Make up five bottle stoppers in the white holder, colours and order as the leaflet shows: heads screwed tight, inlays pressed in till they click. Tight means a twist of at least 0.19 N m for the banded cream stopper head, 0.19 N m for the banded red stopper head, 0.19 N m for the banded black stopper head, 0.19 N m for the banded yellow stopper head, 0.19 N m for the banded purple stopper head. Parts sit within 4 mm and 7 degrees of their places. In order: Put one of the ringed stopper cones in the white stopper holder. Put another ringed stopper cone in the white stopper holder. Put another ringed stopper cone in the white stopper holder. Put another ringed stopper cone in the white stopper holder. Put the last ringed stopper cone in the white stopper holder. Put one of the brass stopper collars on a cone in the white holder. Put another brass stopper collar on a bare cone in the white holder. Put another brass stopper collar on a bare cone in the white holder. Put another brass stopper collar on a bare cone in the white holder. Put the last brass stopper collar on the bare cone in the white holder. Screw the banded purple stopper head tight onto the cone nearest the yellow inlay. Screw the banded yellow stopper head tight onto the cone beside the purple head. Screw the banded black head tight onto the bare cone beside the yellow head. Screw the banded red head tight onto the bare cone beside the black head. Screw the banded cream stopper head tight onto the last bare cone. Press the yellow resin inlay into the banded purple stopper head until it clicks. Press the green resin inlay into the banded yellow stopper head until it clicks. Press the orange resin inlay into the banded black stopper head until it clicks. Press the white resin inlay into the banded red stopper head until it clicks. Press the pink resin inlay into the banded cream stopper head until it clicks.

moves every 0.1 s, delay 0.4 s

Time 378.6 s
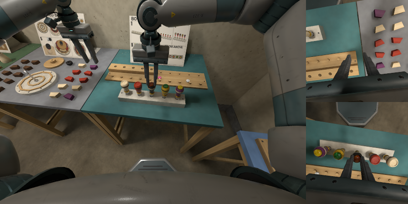C554 R497587342500600500401500513023e581514334 L413582381500600500401500513042e366533312

hold
hold
hold
hold
R501496499
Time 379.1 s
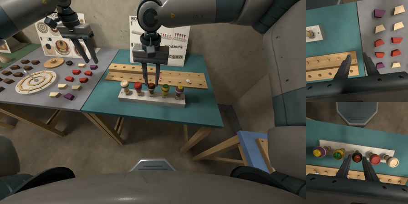C554 R497588342500600500401500513038e581515335 L413582381500600500401500513042e366533312

R502491500501499500500
R507485503501497500500
R515482507500495500500
R530484516500491500500
R546489526500488500500e539507491
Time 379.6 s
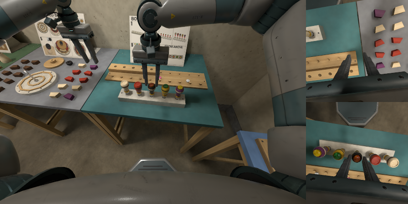C554 R497588342500600500401500513038e581515334 L413582381500600500401500513042e366533312

R557498532500485500500e547513489
R563506536500484500500e548519489
R563516536500484500500e547524489
R562524535500484500500
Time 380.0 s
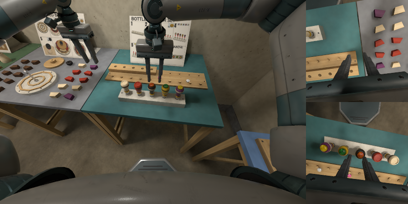C554 R502583345500600500400500507038e584514333 L413582381500600500401500513042e366533312

R560531534500484500500
R560534534501484500500
R559536534501483500500
R559536533501483499500
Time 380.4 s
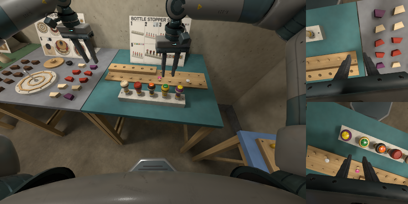C554 R520585356500600500400500491038e599518330 L413582381500600500401500513042e366533312

R557536532501483499500e526526489
R554534530501484499500e522523490
R545529525501486500500e517519492
R534522519501489500500
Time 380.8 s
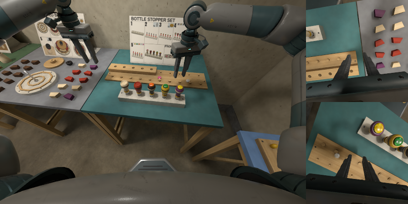C554 R540597368499600500404499471038e614530325 L413582381500600500401500513042e365533312

R522513511
hold
R504502502
hold
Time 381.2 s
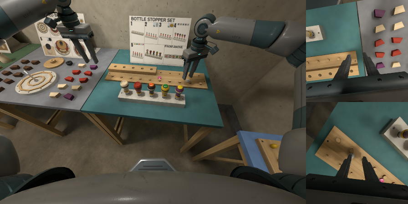C554 R553606376499600500409499458038e619535323 L413582381500600500401500513042e365533312

hold
hold
hold
hold
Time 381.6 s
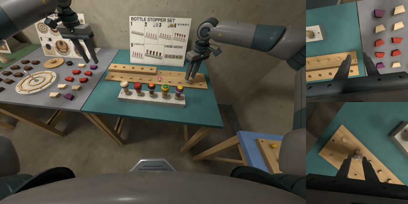C554 R557609378500600501411500454038e621538321 L413582381500600500401500513042e365533312

hold
R499499499
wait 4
R500504500
R499509500499500500500
R499513500
R499514500
R500511500
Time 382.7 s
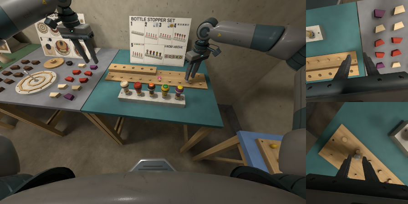C554 R557609379500600501411500454038e621538322 L413582381500600500401500513042e365533312

R500508499
R500505499
hold
hold
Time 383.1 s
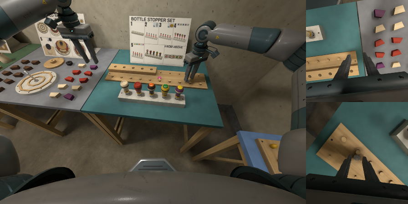C554 R557612379500600500411500454038e620539322 L413582381500600500401500513042e365533312

hold
R500499499501500500462
hold
R501499499
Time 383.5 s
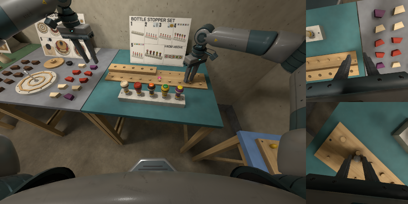C554 R556615379500600500411500454038e620541323 L413582381500600500401500513042e365533312

hold
hold
hold
R500496499
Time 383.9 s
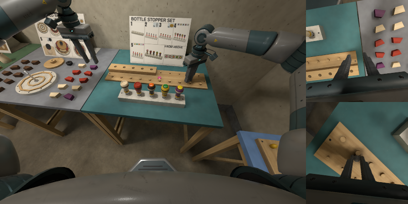C554 R556615379500600500411500454023e621541322 L413582381500600500401500513042e365533312

R500492499
R498485498500502500500
R494478496500504500500
R483470491500507500500
R470465485499509500500
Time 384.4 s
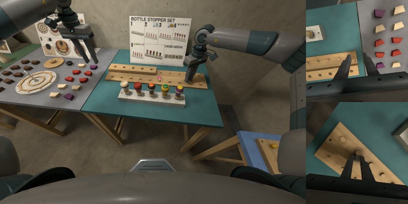C554 R557614379500600500411500454023e621541322 L413582381500600500401500513042e365533312

R456464480499511500500e476478512
R447466476499512500500e469476515
R442469473500513500500
R440471472500513500500
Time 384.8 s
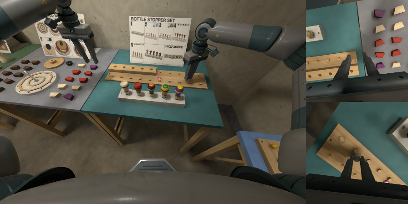C554 R553607377500600501409500459023e619537323 L413582381500600500401500513042e365533312

R440471472500513500500
R440472471500512500500
R440472471500512500500e455477514
R439472471499512500500e454475512
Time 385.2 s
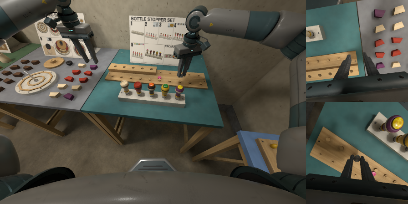C554 R536596370500600500404500472023e610529327 L413582381500600500401500513042e366533312

R439472471500513501500
R439474471500513501500
R438479471500513501500
R437485470500513500500
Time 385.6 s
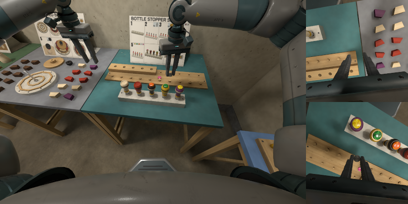C554 R520589363501600501401501483023e600524331 L413582381500600500401500513042e366533312

R438493471500512500500
R441500472500512501500e446491505
R452505477500511501500
R464507482500509501500
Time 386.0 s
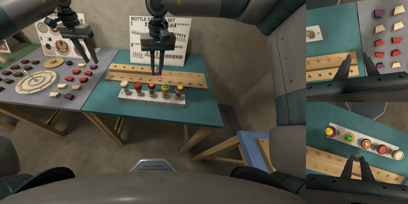C554 R501582354500600500400500497023e585516334 L413582381500600500401500513042e366533312

R479506488
hold
R497501497
hold
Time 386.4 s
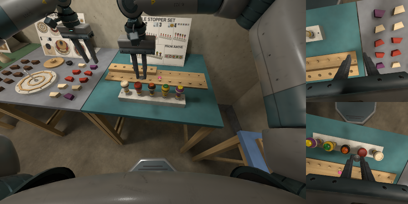C554 R482582346501600500401501510023e566512336 L414582381500600500401500513042e366533312

hold
hold
hold
R502499499
hold
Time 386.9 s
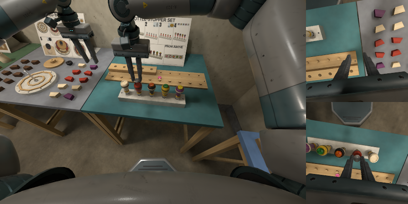C554 R479583345500600500401500513023e564512336 L414582381500600500401500513042e366533312

hold
R502505499
R503510499
R503513499
R502512499
R501510499
R501508499
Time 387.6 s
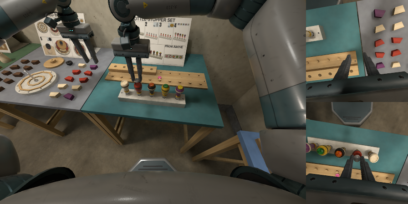C554 R479584345500600500401500513023e564513336 L413582381500600500401500513042e366533312

R501507499
R501505499
R501504499
hold
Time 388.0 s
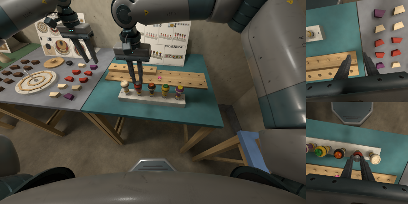C554 R480587345500600500401500513023e564514337 L413582381500600500401500513042e366533312

hold
R501500499
R501495499
hold
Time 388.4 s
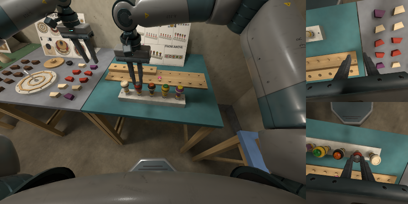C554 R480588345500600501401500513023e564515337 L413582381500600500401500513042e366533313

hold
hold
hold
R501497499
hold
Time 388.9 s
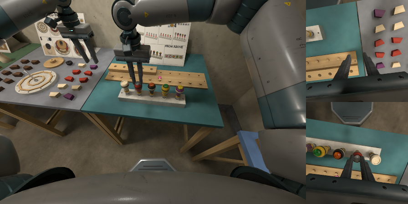C554 R480588345500600500401500513023e564515337 L413582381500600500401500513042e366533312

R501498499
R501501499
R501503499500500500515
hold
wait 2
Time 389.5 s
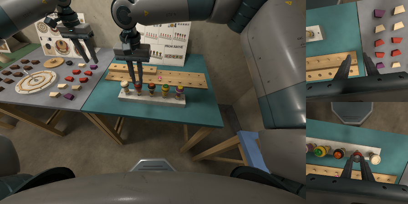C554 R480587345500600500401500513023e564514337 L413582381500600500401500513042e366533312

hold
hold
R501495499
R502491499
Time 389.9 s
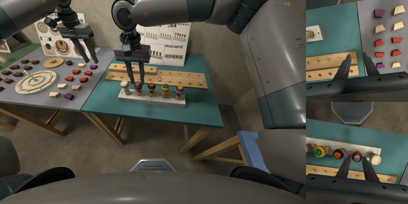C554 R480588345500600500401500513038e564515337 L413582381500600500401500513042e366533312

R505486503500499501500
R509485510
R519491523500497500500
R527501535500496500500
R534514543500495500500e524517503
R537524547500495500500
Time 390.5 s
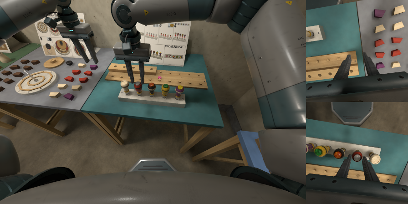C554 R480586345500600500401500513038e564514337 L413582381500600500401500513042e366533312

R538530547500495500500
R537533547501495500500
R537535547501495500500
R537535547501495500500
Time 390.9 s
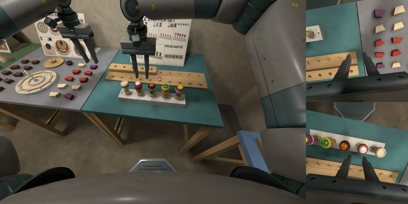C554 R488586356500600500400500508038e572518337 L414582381500600500401500513042e366533312

R536534546501494500500
R534532543501494500500
R528527535
R521520526501496500500
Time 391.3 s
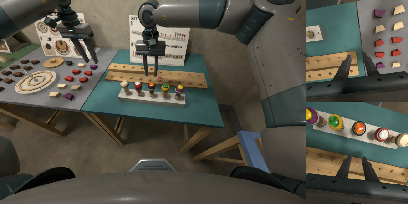C554 R499596370500600499400500503038e578526338 L413582381500600500401500513042e366533312

R513512515
hold
hold
hold
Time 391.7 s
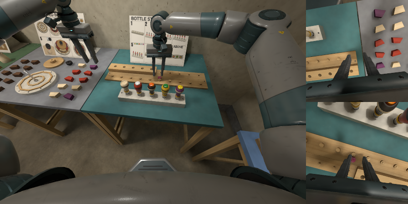C554 R508606383499600499400499497038e581534339 L413582381500600500401500513042e366533312

hold
hold
R500504500
R499509500
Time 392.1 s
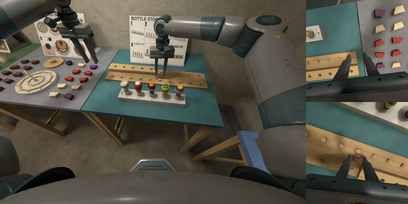C554 R510608386500600500400500495038e582535339 L413582381500600500401500513042e366533312

R499513500
R500513500
R501511499
R501508499
R501505499
hold
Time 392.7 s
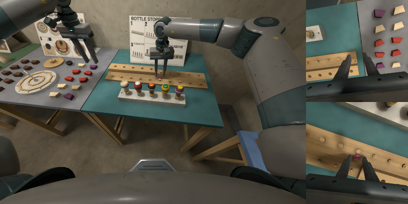C554 R510611386500600500400500495038e581537339 L413582381500600500401500513042e366533312

hold
R501500499500500500462
hold
hold
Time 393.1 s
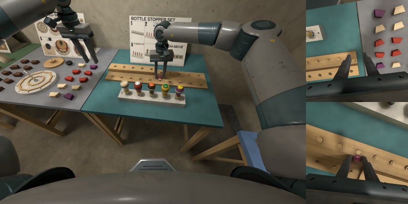C554 R510614386500600500400500495038e581538340 L413582381500600500401500513042e366533312

hold
hold
hold
R501496499
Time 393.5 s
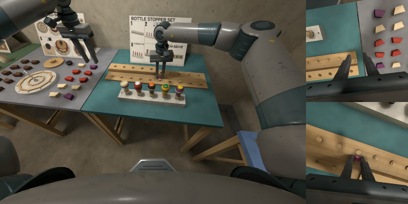C554 R510614387500600500400500495024e581538340 L413582381500600500401500513042e366533312

R500492499e497495500
R499485497500501500500e496491500
R495479494500502500500e493486500
R486471486500503500500e490484500
R475466478500504500500e484480500
R464464469500504500500
R457466462500504500500
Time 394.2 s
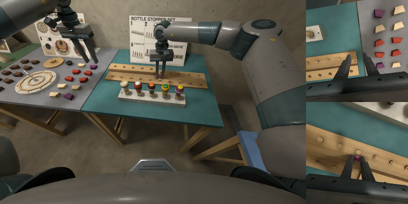C554 R510613386500600500400500496024e581537339 L413582381500600500401500513042e366533312

R453468459500504500500
R452469458500504500500
R452470457499505500500
R451470457499505500500
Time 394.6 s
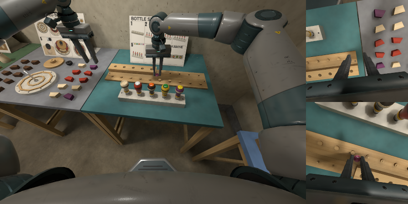C554 R502602380500600500400500500024e576529339 L413582381500600500401500513042e366533312

R451470457499505500500
R451471457500505500500
R452475458500505501500e459481494
R454481459500504501500e459483493
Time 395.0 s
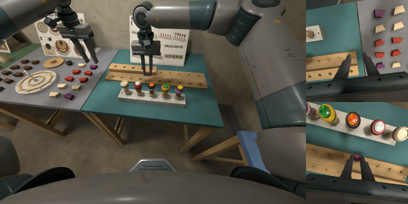C554 R487593368500600500400500505024e566522339 L413582381500600500401500513042e366533312

R462488466500504501500
R471494473
R483497483
hold
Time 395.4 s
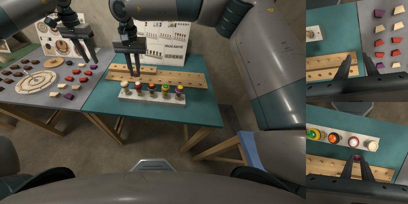C554 R472585355500600500400500510024e554516337 L414582381500600500401500513042e366533312

R497499496
hold
hold
hold
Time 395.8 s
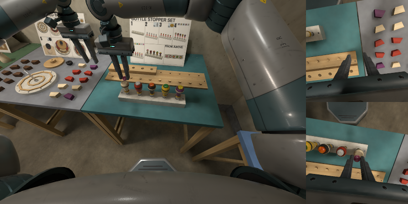C554 R463583348500600500401500513024e547513336 L414582381500600500401500513042e366533312

R501504499
R501509499
R501512499
R501512499
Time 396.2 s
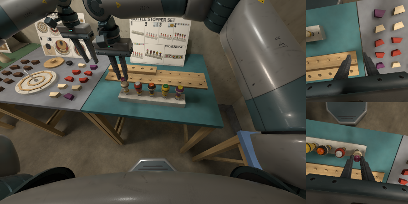C554 R462583347500600500401500513024e547514336 L414582381500600500401500513042e366533312

R501510499
R501508499
R501507499
R501506499
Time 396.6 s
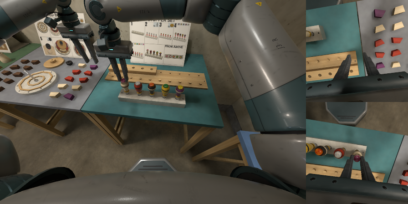C554 R462586347500600500401500513024e547515337 L414582381500600500401500513042e366533312

hold
hold
hold
R501499499
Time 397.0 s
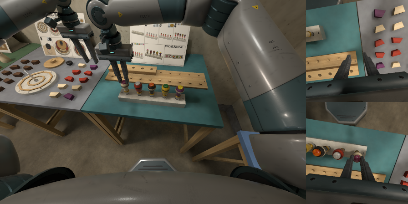C554 R462588347500600500401500513024e547516337 L414582381500600500401500513042e366533312

R501495498
R501494498
hold
hold
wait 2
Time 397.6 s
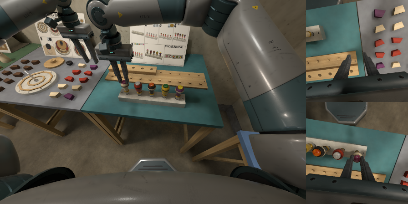C554 R462588347500600500401500513024e547516337 L414582381500600500401500513042e366533312

hold
R501501500
R501503499500501500515
hold
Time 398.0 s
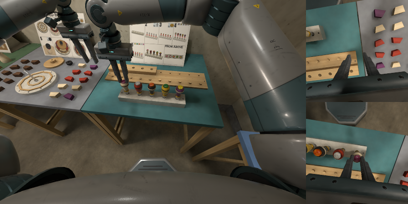C554 R462587347500600500401500513024e547516337 L414582381500600500401500513042e366533312

hold
hold
hold
hold
R501493499
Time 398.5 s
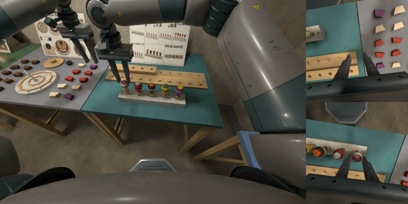C554 R462588347500600500401500514039e547516337 L414582381500600500401500513042e366533312

R501487499500499500540
R501477499500499500540
R503468500500500500534
R510457502
R520449504
R536450507e529475492
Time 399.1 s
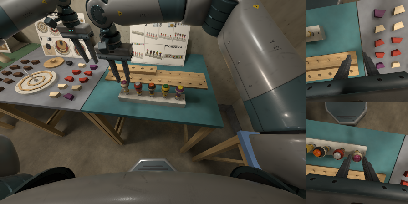C554 R462586347500600500401500513061e547515336 L414582381500600500401500513042e366533312

R548455510
R556464512
R557470512
R548477510
